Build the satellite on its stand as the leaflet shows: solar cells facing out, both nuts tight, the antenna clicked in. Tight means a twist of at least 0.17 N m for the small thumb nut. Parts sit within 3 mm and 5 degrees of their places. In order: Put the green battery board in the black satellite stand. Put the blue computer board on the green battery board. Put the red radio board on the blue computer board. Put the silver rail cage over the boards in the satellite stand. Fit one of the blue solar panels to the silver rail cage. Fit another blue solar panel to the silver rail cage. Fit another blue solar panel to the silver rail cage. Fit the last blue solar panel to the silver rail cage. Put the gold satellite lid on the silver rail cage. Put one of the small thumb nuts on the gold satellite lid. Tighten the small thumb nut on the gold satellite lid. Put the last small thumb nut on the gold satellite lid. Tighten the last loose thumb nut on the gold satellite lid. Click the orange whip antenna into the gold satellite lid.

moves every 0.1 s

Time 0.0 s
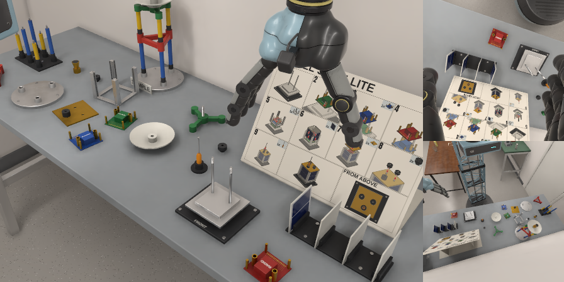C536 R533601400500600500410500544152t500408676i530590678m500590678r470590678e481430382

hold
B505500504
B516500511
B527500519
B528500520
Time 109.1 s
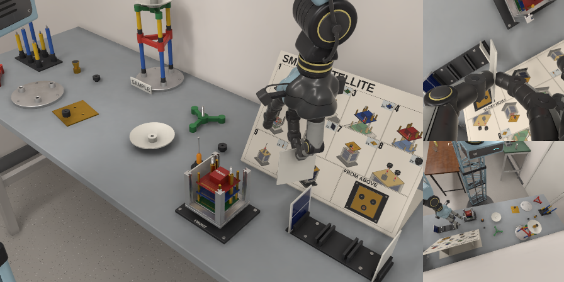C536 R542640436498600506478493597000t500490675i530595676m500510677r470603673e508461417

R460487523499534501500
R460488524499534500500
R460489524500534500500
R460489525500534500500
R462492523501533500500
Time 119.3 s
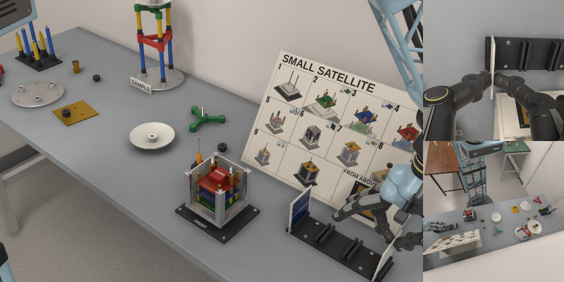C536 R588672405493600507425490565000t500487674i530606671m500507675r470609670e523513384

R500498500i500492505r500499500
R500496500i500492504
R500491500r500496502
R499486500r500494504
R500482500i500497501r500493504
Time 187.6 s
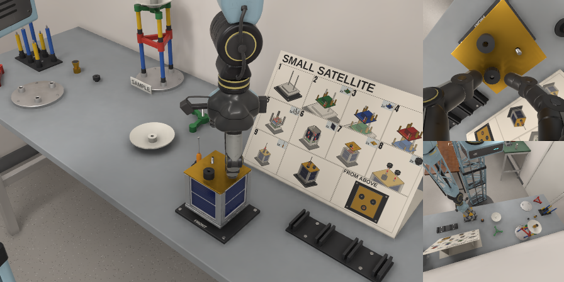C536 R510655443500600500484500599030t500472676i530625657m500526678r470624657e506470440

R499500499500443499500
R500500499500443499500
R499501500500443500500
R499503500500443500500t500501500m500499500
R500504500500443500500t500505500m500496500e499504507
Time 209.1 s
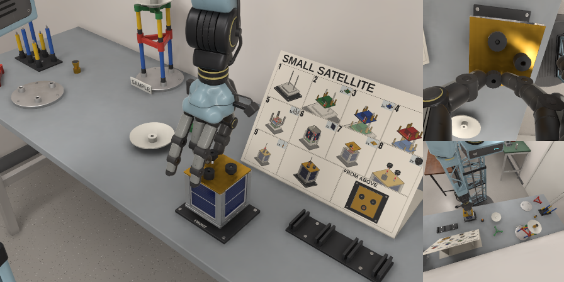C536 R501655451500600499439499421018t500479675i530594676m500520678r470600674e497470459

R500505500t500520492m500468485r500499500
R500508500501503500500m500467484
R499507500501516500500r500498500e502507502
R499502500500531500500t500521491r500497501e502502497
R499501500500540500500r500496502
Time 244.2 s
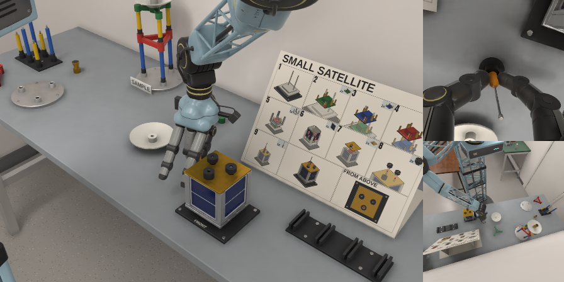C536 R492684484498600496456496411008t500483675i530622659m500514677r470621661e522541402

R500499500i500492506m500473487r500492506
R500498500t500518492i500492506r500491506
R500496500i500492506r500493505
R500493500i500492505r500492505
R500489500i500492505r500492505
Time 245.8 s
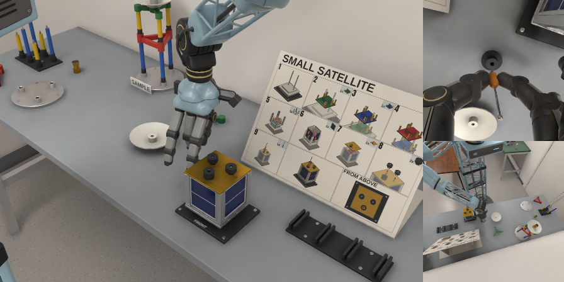C536 R492671484498600496456496411006t500484675i530596676m500514677r470595676e523533400

R500448498500499500500i500498500
R501446490500492500500
R502451479499483500500e498455480
R504465468499474500500e496460475
R505479462499468500500e495465474
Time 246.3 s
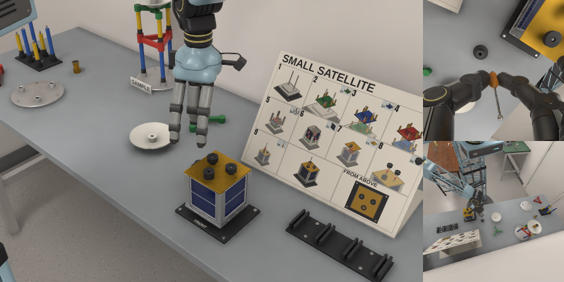C536 R493648474501600496482496402006t500484675i530594676m500514677r470595676e523510391

R506488459498465501500e494468476
R506489458497464500500e493469477
R506490459498465500500e491469480
R505490459497465500500e491468480
R506491459497465501500e490469481
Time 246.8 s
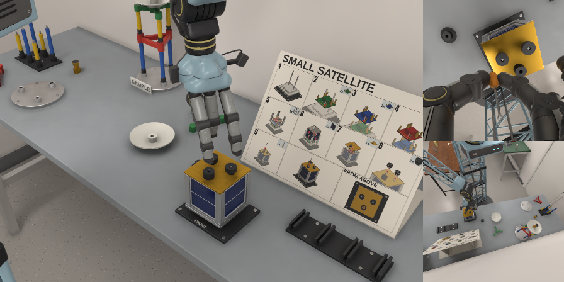C536 R497642453504600494545493411006t500484675i530594676m500514677r470595676e519494379

R505493459497466501500e489470484
R505506466497472501500e494486489
R503520477498480500500
R502522488498490500500
R501515495499496500500
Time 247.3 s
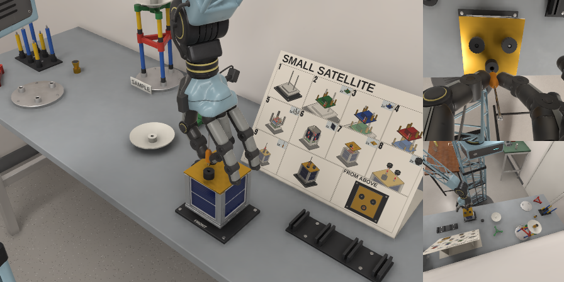C536 R499648440506600492575490434006t500484675i530594676m500514677r470595676e517490375

R500506498
R499502500
hold
hold
hold
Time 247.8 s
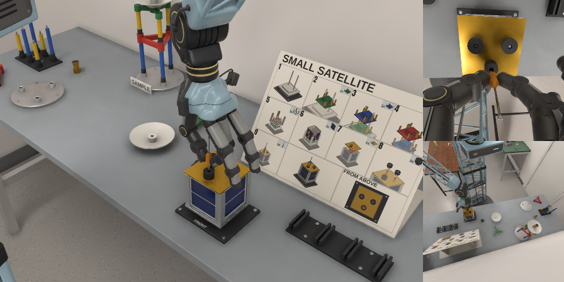C536 R499649439506600492575490435006t500484675i530594676m500514677r470595676e518491375

hold
R500502500
R500505500
R500507500
R499506501
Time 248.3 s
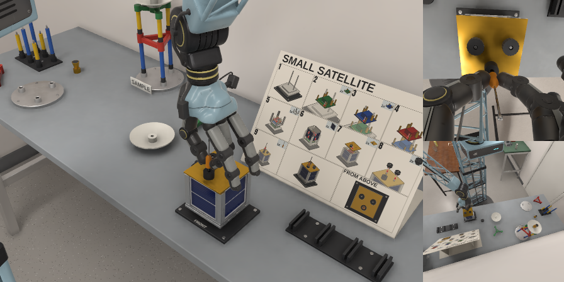C536 R499651439506600492575490435006t500484675i530594676m500514677r470595676e518493375

R499504500
R500501500
hold
hold
hold
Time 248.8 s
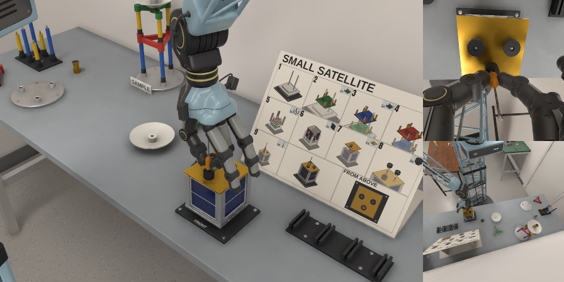C536 R499652440506600492575490434006t500484675i530594676m500514677r470595676e518494376

R500504500e501506496
R500507500
R501508500500501501500
R500506500
hold
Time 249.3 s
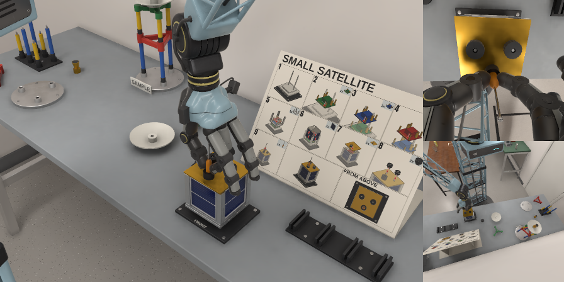C536 R499654440505600492574491434006t500484675i530594676m500514677r470595676e519496375

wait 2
R500502500t500512495i500500501m500480491r500499500
Rt500509497m500485494
R500501500t500506498m500489496
R500500500t500505499i500499500m500492498
R500500500t500504499i500501499m500494498r500501500
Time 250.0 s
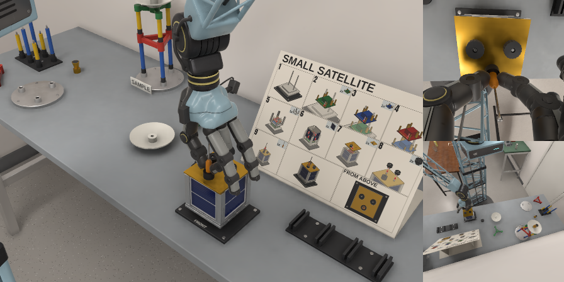C536 R499654439505600492574491434008t500483675i530594677m500514677r470594676e519496375

R500499500t500503499i500504498m500495498r500505498
R500498500t500503499i500508496m500496499r500508497
R500497500t500502499i500510495m500497499r500510495
R500496500i500511494r500510494
R500496499i500510494m500497499r500510494
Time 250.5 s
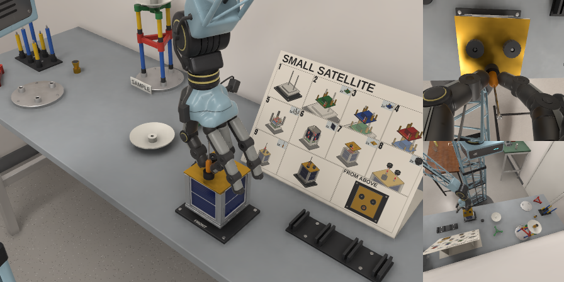C536 R499653439505600492574491434010t500482676i530604672m500515678r470604672e519495375

Rt500502499i500508495r500509495
Ri500507496m500498499r500507496
R500499500i500506496r500505497
Ri500504497r500503498
Rt500502499m500499499
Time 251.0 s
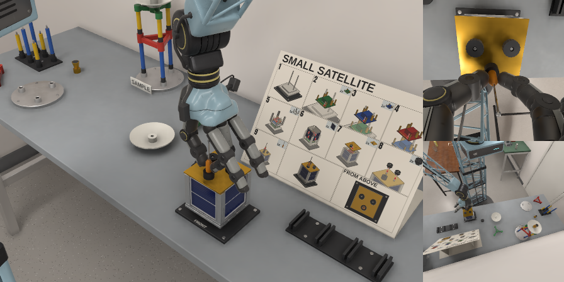C536 R499653439505600492574491434010t500482676i530614665m500515678r470615665e519494375

Rt500501500i500499500m500499500r500499501
R500499500t500499500i500498502m500501500r500498502
hold
Rt500499500i500499501m500501500r500498501
Rt500499500m500502500
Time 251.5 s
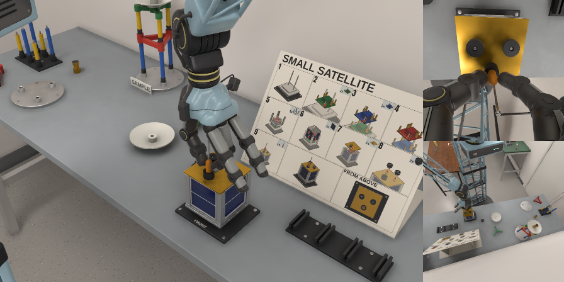C536 R499652439505600492574491434013t500480676i530613666m500516678r470611668e518494375

Rt500497500m500503500
Rt500493500i500504497m500507500r500507495
Rt500490500i500508494m500510500r500510492
Rt500489500i500509493m500512500
Ri500508494
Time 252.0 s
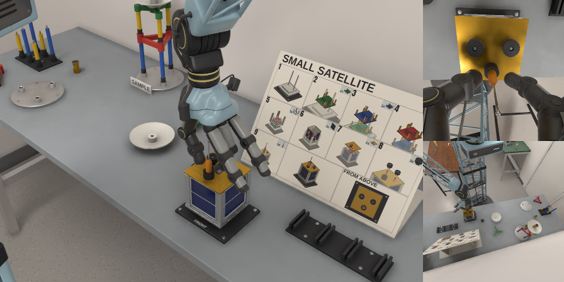C536 R499652439505600492574491434034t500471676i530620661m500527678r470613667e518494375

Ri500505496m500505500r500506495
Ri500503497
Rr500514488
Ri500501499r500513489
R500498500
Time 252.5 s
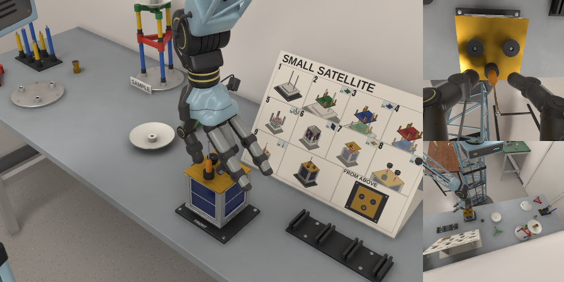C536 R499652439505600492574491434040t500467676i530624657m500530678r470622659e518494375

R500495500r500505496
R500489500
R499482500e495484496
R499470500e491472494
R500458500e486459494
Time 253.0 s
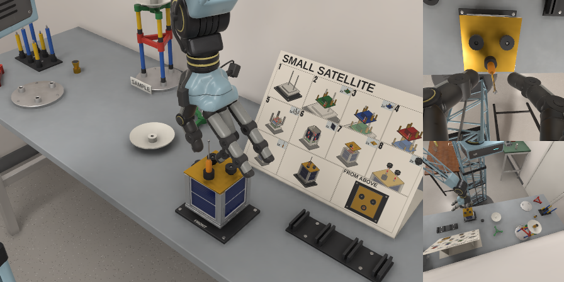C536 R499642439505600492574491434040t500467676i530625657m500530678r470625657e516487374

R500451499502500502500e480450490
R499451499504500503500e476451484
R501459499505500504500e477461479
R501471499506500504500
R501485500
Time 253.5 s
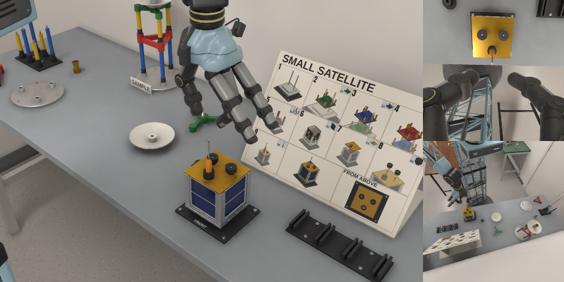C536 R499622439501600500575499433040t500467676i530625657m500530678r470625657e506465366

hold
hold
hold
hold
hold
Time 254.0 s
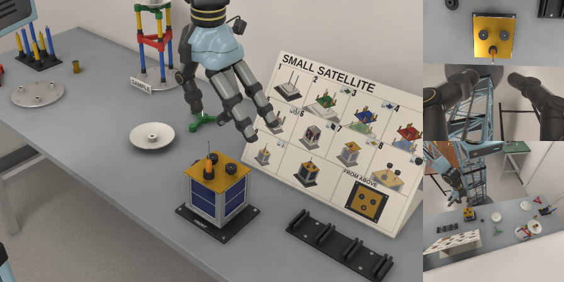C536 R499621439500600500575500434040t500467676i530625657m500530678r470625657e505464365

hold
hold
hold
hold
hold
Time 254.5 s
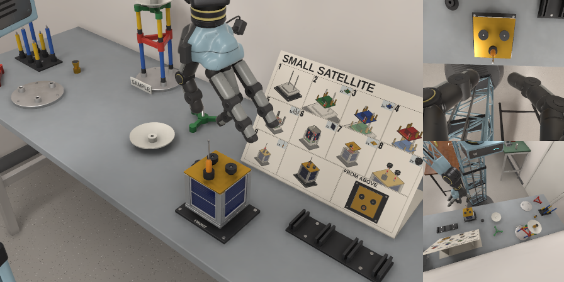C536 R499621439500600500575500433040t500467676i530625657m500530678r470625657e505464365

hold
hold
hold
hold
hold
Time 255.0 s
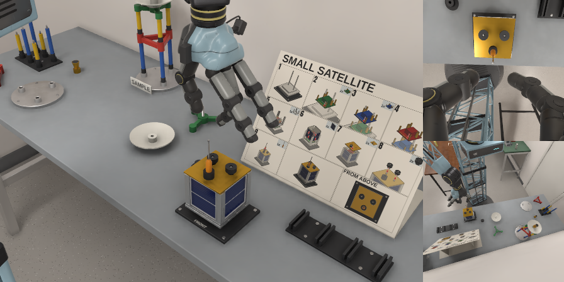C536 R499621439500600500575500434040t500467676i530625657m500530678r470625657e505464365

done
